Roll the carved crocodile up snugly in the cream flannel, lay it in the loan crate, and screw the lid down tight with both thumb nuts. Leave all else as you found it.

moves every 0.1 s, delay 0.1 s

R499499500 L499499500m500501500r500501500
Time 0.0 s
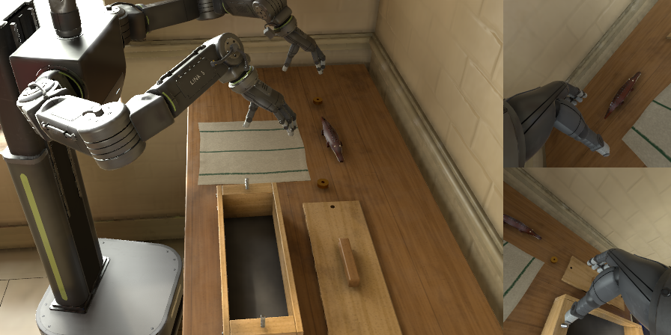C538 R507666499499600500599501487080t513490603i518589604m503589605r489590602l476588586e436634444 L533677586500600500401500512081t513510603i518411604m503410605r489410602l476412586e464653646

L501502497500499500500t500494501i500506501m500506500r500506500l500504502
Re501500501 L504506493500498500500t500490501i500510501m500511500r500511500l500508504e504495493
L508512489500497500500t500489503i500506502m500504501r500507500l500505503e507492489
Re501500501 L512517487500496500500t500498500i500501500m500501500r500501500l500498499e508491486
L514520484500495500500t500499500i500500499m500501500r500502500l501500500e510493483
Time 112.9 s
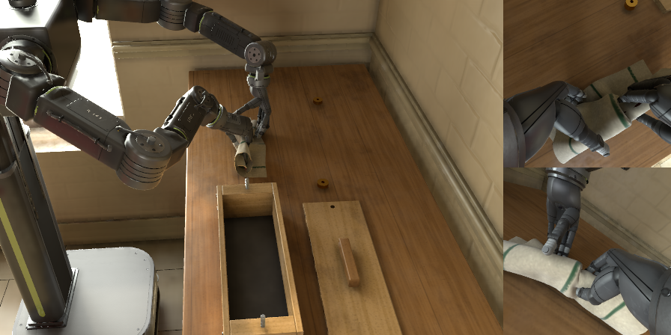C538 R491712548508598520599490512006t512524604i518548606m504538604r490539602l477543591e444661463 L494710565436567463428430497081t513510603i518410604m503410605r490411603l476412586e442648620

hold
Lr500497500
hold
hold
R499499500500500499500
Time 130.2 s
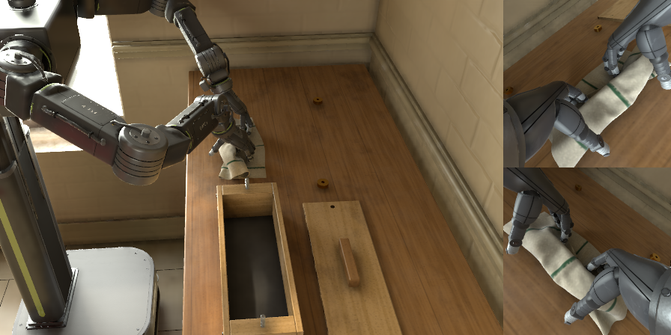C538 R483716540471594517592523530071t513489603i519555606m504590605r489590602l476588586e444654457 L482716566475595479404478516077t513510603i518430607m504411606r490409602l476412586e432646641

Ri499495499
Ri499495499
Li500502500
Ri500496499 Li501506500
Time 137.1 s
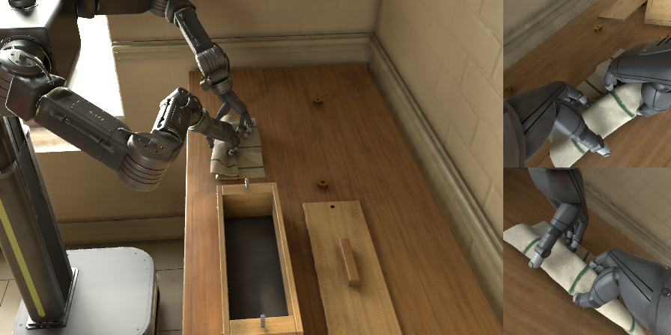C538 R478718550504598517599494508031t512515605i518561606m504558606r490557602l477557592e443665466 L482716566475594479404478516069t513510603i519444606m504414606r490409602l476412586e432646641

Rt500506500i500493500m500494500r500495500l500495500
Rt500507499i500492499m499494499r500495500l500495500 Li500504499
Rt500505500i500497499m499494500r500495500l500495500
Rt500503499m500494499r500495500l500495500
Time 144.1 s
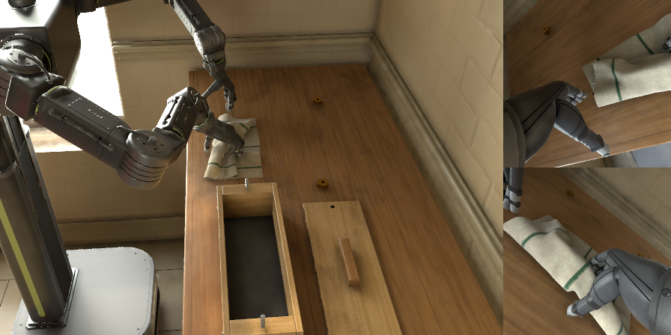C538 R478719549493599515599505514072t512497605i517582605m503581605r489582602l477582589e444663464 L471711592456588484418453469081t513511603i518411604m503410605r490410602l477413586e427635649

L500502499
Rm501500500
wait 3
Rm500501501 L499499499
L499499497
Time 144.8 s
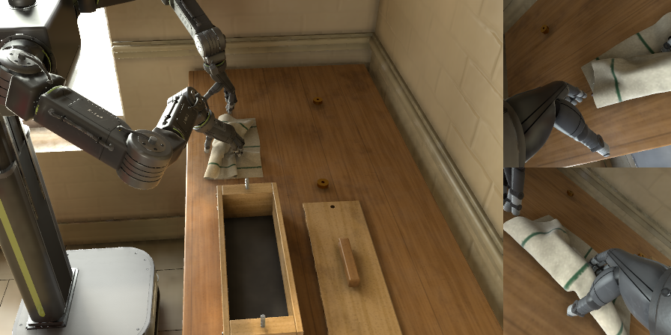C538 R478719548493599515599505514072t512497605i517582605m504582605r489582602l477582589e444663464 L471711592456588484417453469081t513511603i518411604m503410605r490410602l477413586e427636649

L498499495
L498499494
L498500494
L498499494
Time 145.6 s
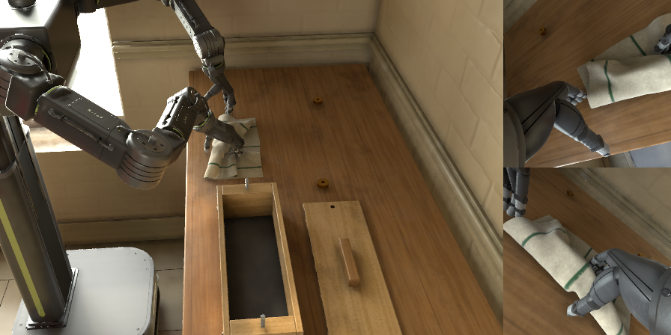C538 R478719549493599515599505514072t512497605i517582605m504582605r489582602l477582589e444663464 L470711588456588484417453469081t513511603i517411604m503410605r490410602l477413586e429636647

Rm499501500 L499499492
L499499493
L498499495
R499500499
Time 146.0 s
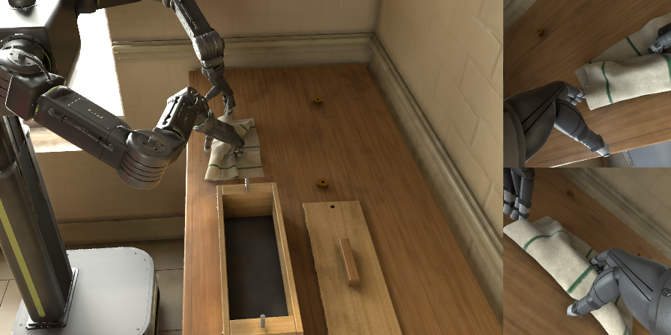C538 R478719549493599515599505514072t512497605i517582605m503582605r489582602l477582589e444663465 L470711586456588484417453469081t513511603i517411604m503410605r490410602l477413586e430636646

R499501499 Li501500500
hold
hold
hold
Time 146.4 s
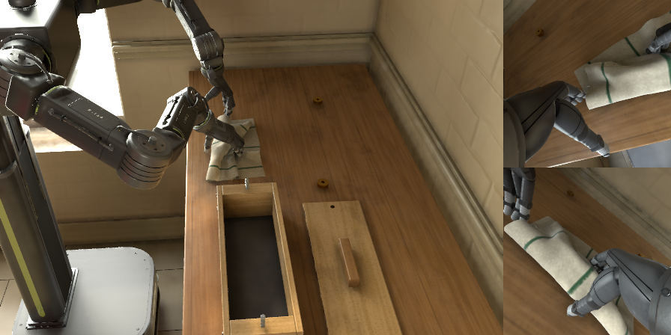C538 R478719549493599515599505514072t512497605i517582605m503582605r489582602l477582589e444663464 L470711585456588484417453469081t513511603i518411604m503410605r490410602l477413586e430636646

L500500499
Rm500500501
hold
R499500500
R500497502 L498499500499501500500i500499499
R501495504
R501493506 L498499500498501500500i500498499
R501493507m500500499 L497499501498501499500i500497499
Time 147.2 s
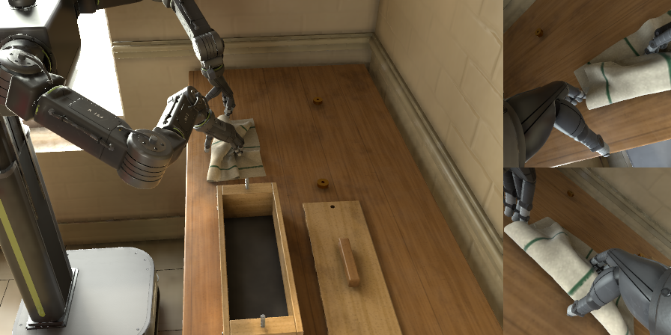C538 R478718549492599515599505514072t512497605i517582605m503582606r489582602l477582589e444663465 L470711585456588483417453470081t513511603i518413605m503410605r490410602l477413586e430637646

R500495508499499500500 L497499501497502499500
R501497509498497500500 L498499501497502499500
R501498510497495500500 L499499501497502499500i500499500
R501498510496494500500 L500500501497502499500
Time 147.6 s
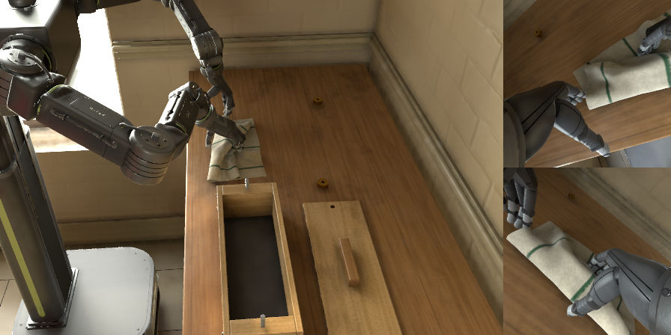C538 R479717552492599513598506517072t512497605i517582605m503582605r489582602l477582589e446662468 L469711586456588481416453473081t513511603i518410604m503410605r490410602l477413586e428637648

R501498510495494500500 L499500501497502499500
R500499510495493500500 L499500502497502499500
R499499509496494501500 L499499502497502499500
R499500509497495501500 L499500502497502499500
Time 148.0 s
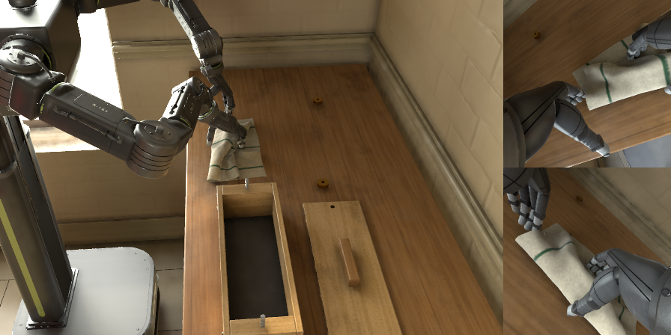C538 R479717556491599507597508523072t512497605i517582605m503582605r489582602l477582589e447661472 L470711586457588479415453476081t513511603i518410604m503410605r490410602l477413586e427637649

R498500508498497500500 L499500501497502499500
R498503507 L499500501497502499500
R497505506
R497506505 L499500500498501499500
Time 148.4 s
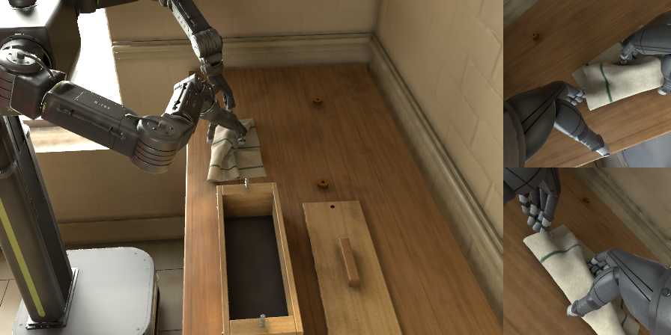C538 R479717558490599505596508526072t512497605i517582605m503582605r489582602l477582589e448661475 L470711587457587477414453480081t513511603i518410604m503410605r490410602l477413586e425638651

hold
hold
hold
L499499500
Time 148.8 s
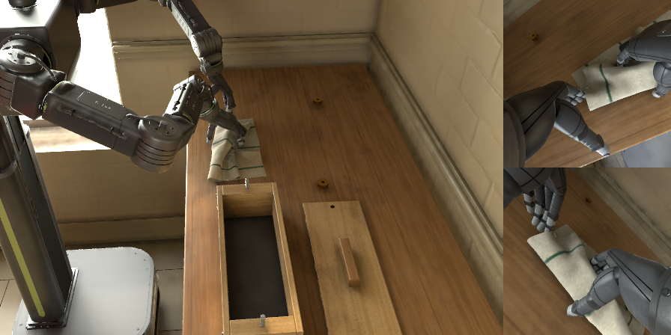C538 R478718559490599505596508526072t512497605i517582605m503582605r489582602l477582589e448662476 L470712587458587476414453481081t513511603i518410604m503410605r490410602l477413586e425638651

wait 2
R499501500
R499503499
R499504499
Rm501500501
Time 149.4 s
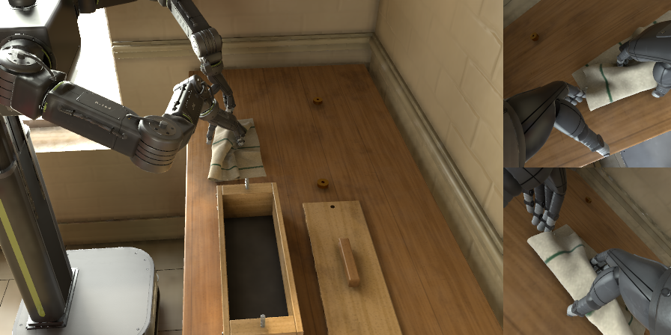C538 R478719559491599505596508526072t512497605i517582605m503582605r489582602l477582589e448662476 L470711587458587476414453481081t513511603i518410604m503410605r490410602l477413586e425638651

R498502499
hold
hold
R499502500
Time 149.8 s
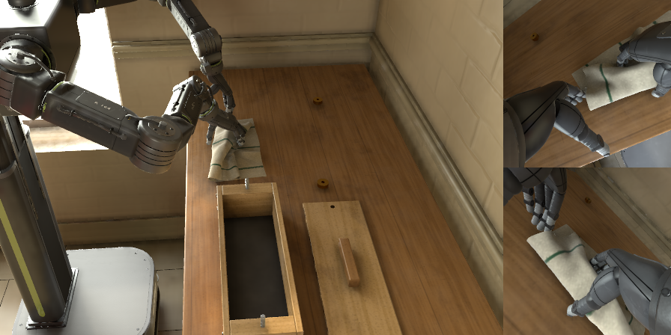C538 R478719559492600505596507526072t512497605i517582605m503582605r489582602l477582589e448662476 L470711587458587476414453481081t513511603i518410604m503410605r490410602l477413586e425638651

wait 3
L499499498
L499499497
R498501500 L499499496
L499500495
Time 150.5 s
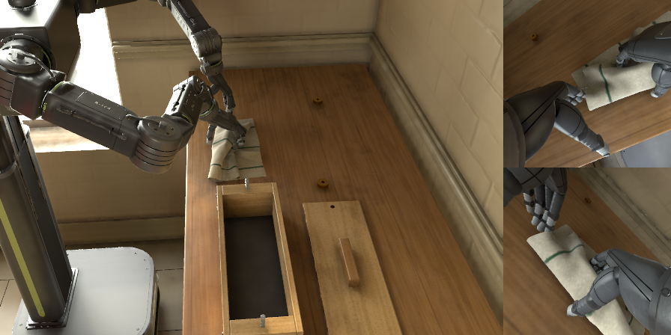C538 R479719559492600505596507525072t512497605i517582605m503581605r489582602l477582589e448662476 L469711586458587476414453481081t513511603i518410604m503410605r490410602l477413586e425638651

Rm500501501 L499499494
L499499494
R499502499 L498499493e505497495
R499502499 L498499494
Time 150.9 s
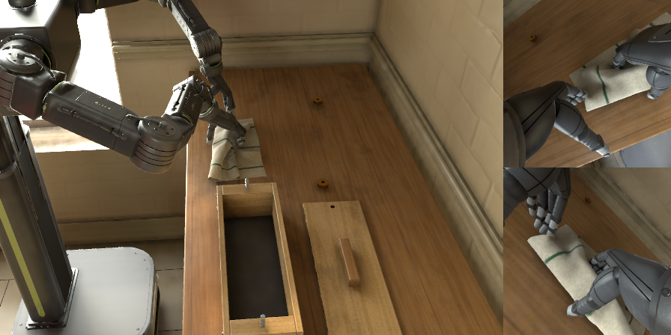C538 R478719559491600505596507526072t512497605i517582605m503582605r489582602l477582589e448662476 L469711584458587476414453481081t513511603i518410604m503410605r490410602l477413586e426638650

L499499494
L499499494
R499501500 L500500494
Rm501501501 L499500494
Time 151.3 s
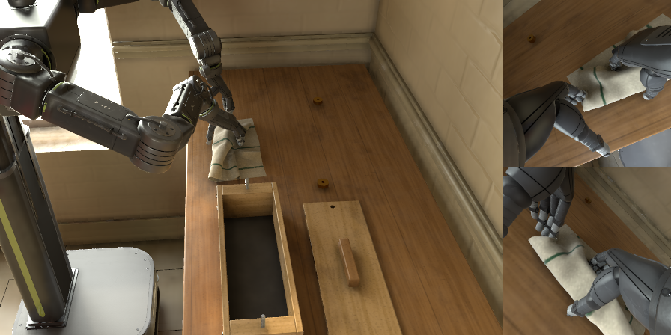C538 R478719559491600505596507526072t512497605i517582605m503582605r489582602l477582589e448662476 L469711583458587476414453481081t513511603i518410604m503410605r490410602l477413586e427637649

hold
L499499497
R498502499m501501500
hold
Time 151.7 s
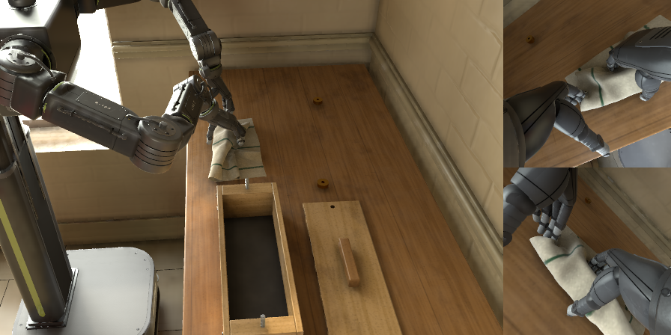C538 R478719559491600505596507525072t512497605i517582605m504582606r489582602l477582589e448662476 L469711581458587476414453481081t513511603i518410604m503410605r490410602l477413586e428638648

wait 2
R499501500
hold
R499502500 L500500501
L500500504501500501500
Rm500501500 L501500506502499501500
L500500509503499501500
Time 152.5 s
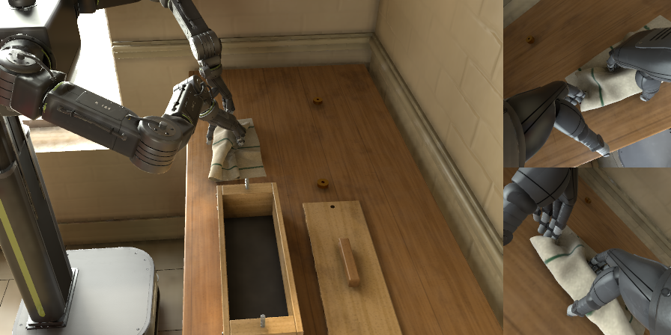C538 R478719559491600505596507525072t512497605i517582605m504582605r489582602l477582589e448662476 L469711582457587477414453481081t513511603i518410604m503410605r490410602l477413586e428637648

R499501500 L500500510503498500500
L499501510504498500500
L498501509504498501500
R499502500 L498500508504498501500
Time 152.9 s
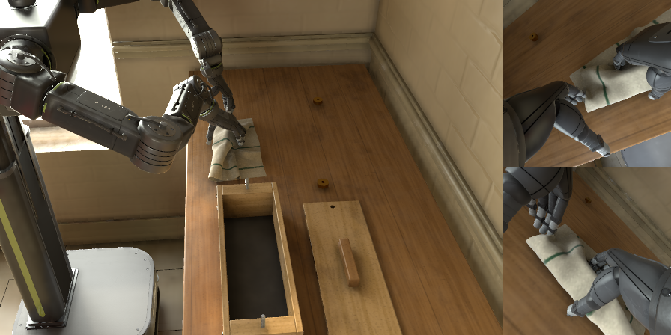C538 R478719559491599505596507526072t512497605i517582605m504582605r489582602l477582589e448662476 L469712585457588479415453477081t513511603i518410604m503410605r490410602l477413586e427637649

L496499507503498501500
L494499506503498501500
R498501499m500501500 L492500505
L491500504502499501500
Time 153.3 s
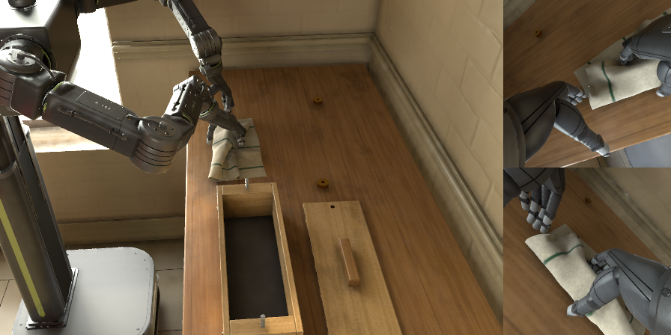C538 R478719559491600505596507526072t512497605i517582605m503582605r489582602l477582589e448662476 L468712588457588481416453473081t513511603i518410604m503410605r490410602l477413586e426637650

L492500503
R499502499
Rm500500501
L498500500501500500500
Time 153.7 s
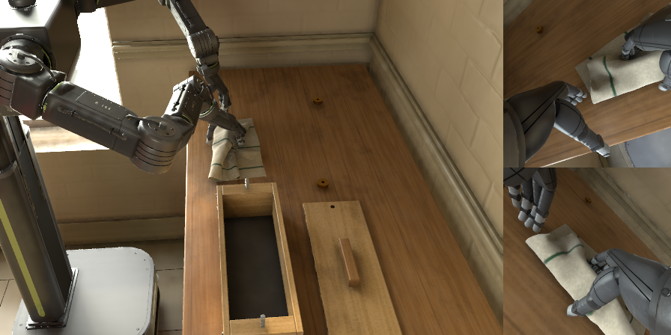C538 R478719559491599505596507526072t512497605i517582605m503582605r489582602l477582589e448662476 L466712589456588482416453472081t513511603i518410604m503410605r490410602l477413586e426637650

hold
hold
hold
L499499498
L499499497
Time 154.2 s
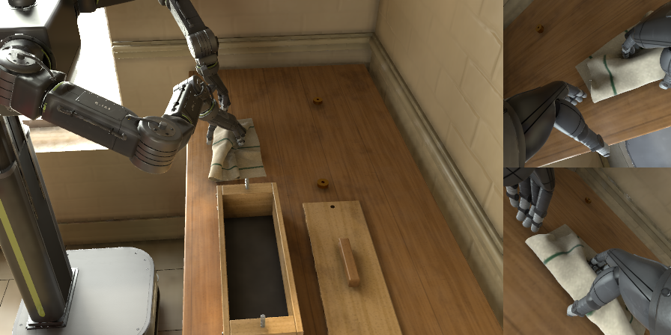C538 R478719559491600505596507526072t512497605i517582605m503582605r489582602l477582589e448662476 L466712589456588483416453472081t513511603i518410604m503410605r490410602l477413586e426637650

L499499494
L499499493
L499499492
L500500492
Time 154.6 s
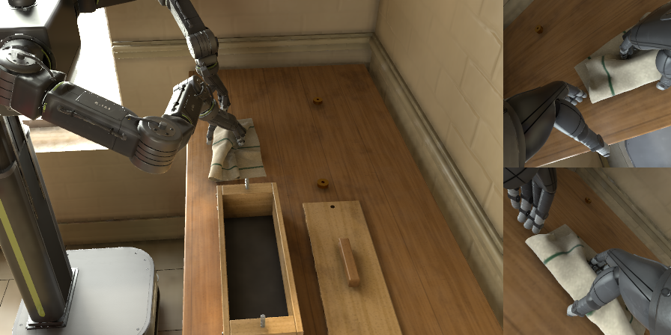C538 R478719559491600505596507526072t512497605i517582605m503582605r489582602l477582589e448662476 L466712587456588483416453472081t513511603i518410604m503410605r490410602l477413586e427637649

L500500492
L499500492
L499499492
L498499493
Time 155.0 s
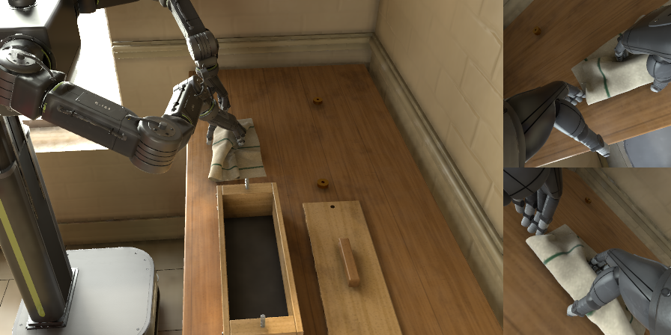C538 R478719559491600505596507526072t512497605i517582605m503582605r489582602l477582589e448662476 L466712585456588483416453472081t513511603i518410604m503410605r490410602l477413586e428637648

L499499495i500501500
hold
hold
hold
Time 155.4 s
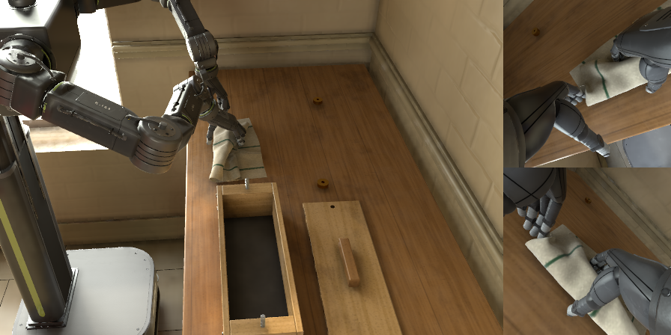C538 R478719559491600505596507526072t512497605i517582605m503582605r489582602l477582589e448662476 L466712584456588483416453472081t513511603i517411604m503410605r490410602l477413586e429637647

hold
Li501500500
Rm499501501 L500500499
hold
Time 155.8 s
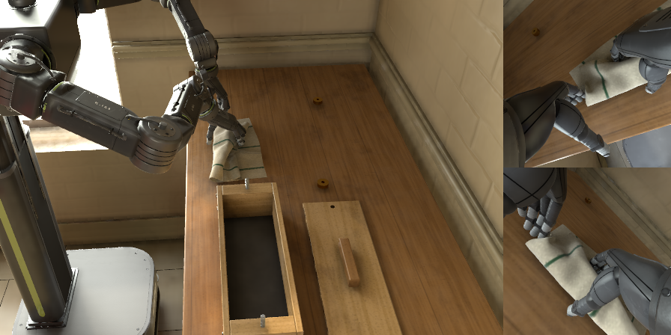C538 R478719559491600505596507526072t512497605i517582605m503582605r489582602l477582589e448662476 L466712584456588483416453472081t513511603i518411604m503410605r490410602l477413586e429637647

hold
Rm500501501 Li500501500
R499502499 L500499498i500502501
L501499496i500504501
L501499495i500505501
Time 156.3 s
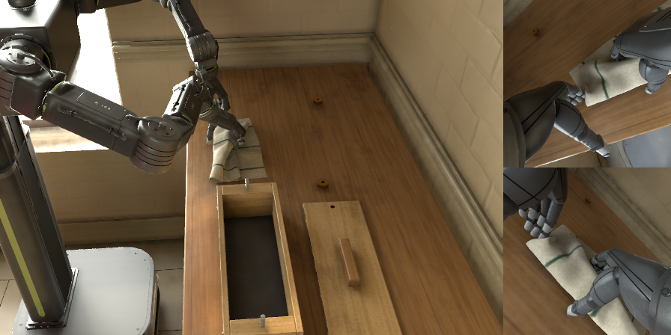C538 R478719559492600505596507526072t512497605i517582605m503582606r489582602l477582589e448662476 L466712583456588483416453472081t513511603i518412604m503410605r490410602l477413586e429637647

L502499494i500504501
R499501499 L502499494i500505501
L502499493i500505502
R499502499 L502499493e506497493
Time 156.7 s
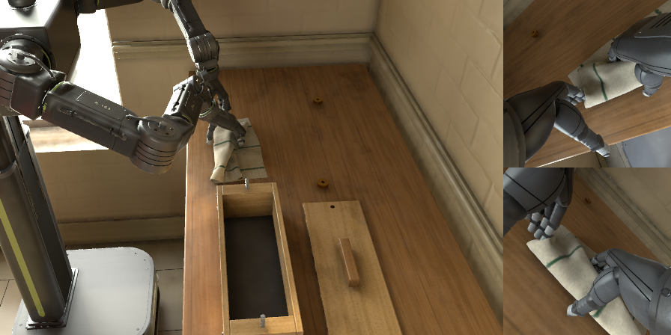C538 R478719559491600505596507526072t512497605i517582605m503582606r489582602l477582589e448662476 L467712582456588483416453472081t513511603i517418606m503410605r490410602l477413586e430637645

Rm500501500 L502499492
L502499493i500499499
R499501499 L502499494i500497499
Li501496499
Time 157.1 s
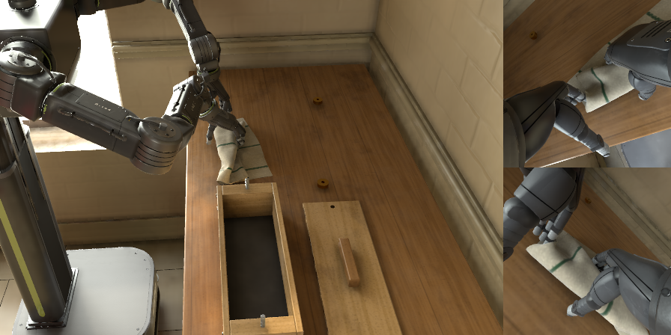C538 R478719559491600505596507526072t512497605i517582605m503582605r489582602l477582589e448663476 L468711580456588483416453472081t513511603i517420607m503410605r490410602l477413586e432637643

Rm500501500
Li501498499
R498502500 L499500499
hold
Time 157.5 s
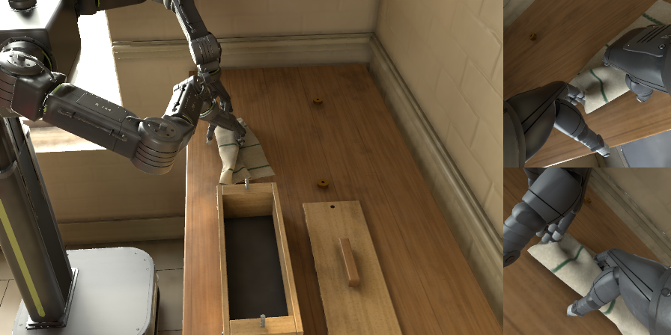C538 R478719559491599505596507526072t512497605i517582605m503582605r489582602l477582589e448663476 L468711579456588483416453472081t513511603i517417605m503410605r490410602l477413586e432637643

Li500502501
Li500503501
R499501499i500498500m500499500r500497500l500498501 L499500501i500504501
Rt500505501i500496501m500498501r500494500l500495502 L499500505i501501500
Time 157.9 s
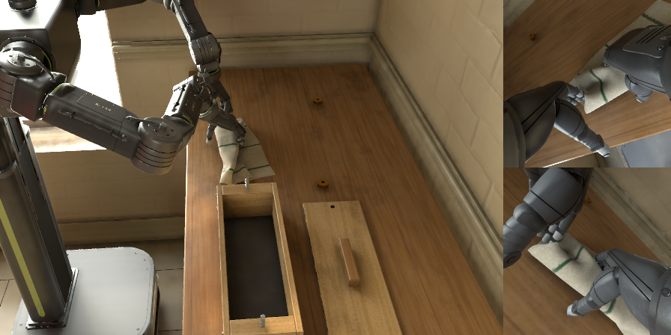C538 R478719559491599505596507525072t512497605i517581605m503582605r489581602l477582589e448663476 L468711579456588483416453472081t513511603i517419606m503410605r490410602l477413586e432637643

R500500499t500501500i500499500m500499500r500498500l500498501 L499500509i501501500
R501498497t500504500i500497500m500498500r500496500l500496501 L499500512i500494499
R503497495t500507500i500496500m500497500l500498501 L498499514i500493499
R504495493t500498499i500501500m500499500r500502500l500502499 L498499515i500493498
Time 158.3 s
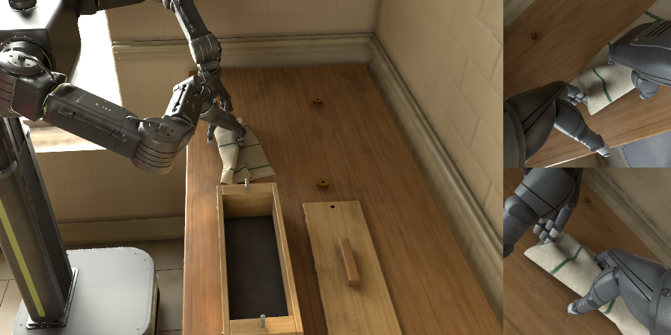C538 R479718558491599505596508526064t513502605i517577605m503580605r489576602l477577591e448663475 L468712582456588482416453472081t513511603i518414605m503410605r490410602l477413586e430637645

R505495492t500497499l500503499 L498498513
R504496492500501499500l500502499 L498498511
R504497492501502498500l500502499 L498497508
R503497493502504497500 L498495506
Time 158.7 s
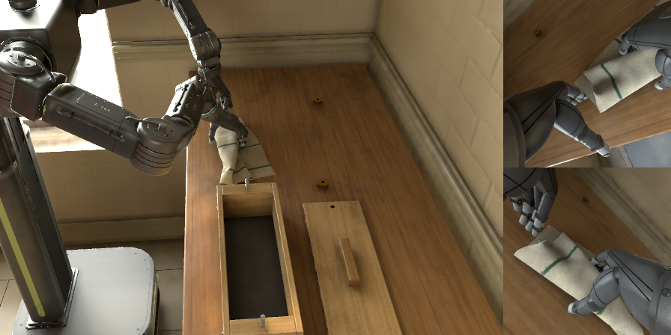C538 R481717556491600505597507525068t512499604i517580605m503580605r489580602l477579590e448662473 L468711586456588482416453472081t513511603i518414605m503410605r490410602l477413586e428636648

R502497493503505496500 L499492504
R501497492503506495500 L500489503
R501498492503507494500 L501486502
R500499493503507493500e496503494 L502484501
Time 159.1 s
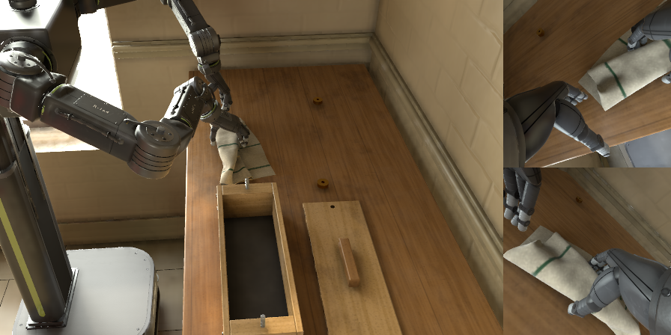C538 R482717554496600508598503520068t512499604i517580605m503580605r489580602l477578590e447663471 L468709588456588482416453472081t513511603i518414605m503410605r490410602l477413586e427635650

R499500493503507493500e496503495 L503483501
R499500492503507493500 L502484500e501489499
R499501492503506494500 L501488500e501488499
R498501491503505494500 L500492499
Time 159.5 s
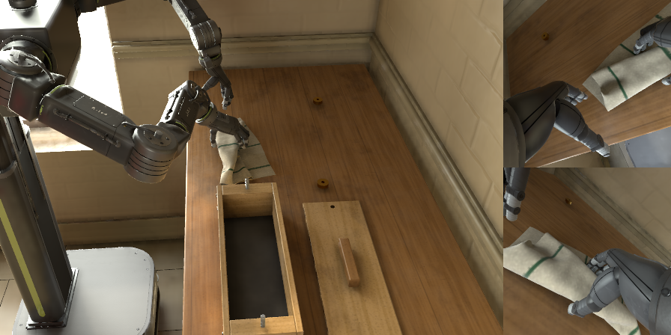C538 R482716552504599511599495512068t512499604i517580605m503580605r489580602l477578590e445664469 L469704588456588482416453472081t513511603i518414605m503410605r490410602l477413586e426632650

R497502491503505494500
R497502491502504495500
R497503492502504495500
R498503493501503496500
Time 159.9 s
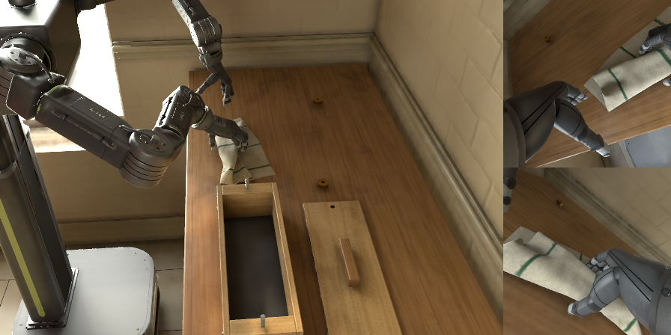C538 R482717549511598514599488506068t512499604i517580605m503580605r489580602l477578590e443665467 L469703588456588483416453472081t513511603i518414605m503410605r490410602l477413586e427630649

R498503495501502496500
hold
hold
hold
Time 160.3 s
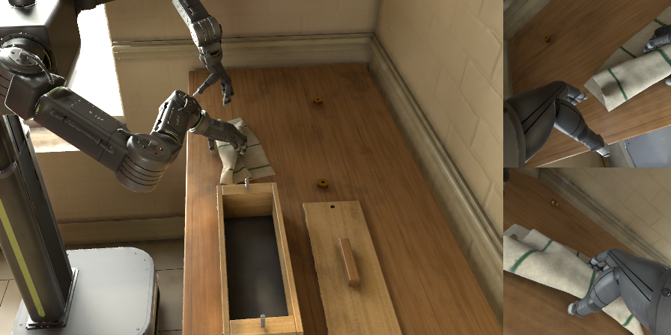C538 R482718548515598515599484504068t512499604i517580605m503580605r489580602l477578590e442667466 L469703588456588483416453472081t513511603i518414605m503410605r490410602l477413586e427630649

hold
R499499499t500506500i500496500m500495500r500496500l499495501 L502501500501501500500
R499498499t500512500i500490500m500490500r500491500l499489501 L505502499501502500500
R499497499t500514500i500488500m500488500r500489500l500488501 L508503499502503500500
R499497500t500513500i500488500m500488500r500489500l500491499 L509504499503504500500
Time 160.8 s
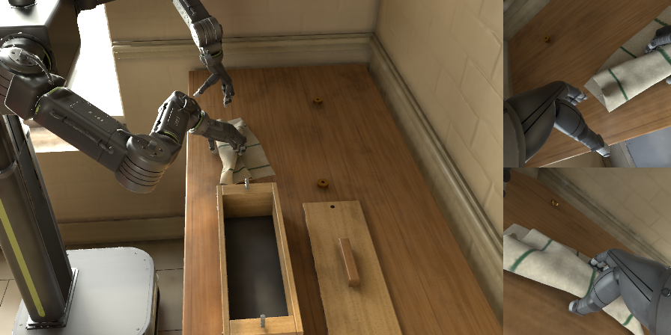C538 R482718548515598515599484504053t513507604i517573605m503573605r489574602l477569593e442666466 L470703588456588484416453473081t513511603i518414605m503410605r490410602l477413586e428631648

Rt500512500i500488500m500488500r500488500l500493499 L509505499503504501500
Rt500500501i500499500m500500501r500494500l500499500 L509507499503505501500
Rt500506500i500496500m500500499r500495500l499500500 L509507498503504500500
Rt501512498i500493499m500499499r500497500l500499500 L509508498503504500500
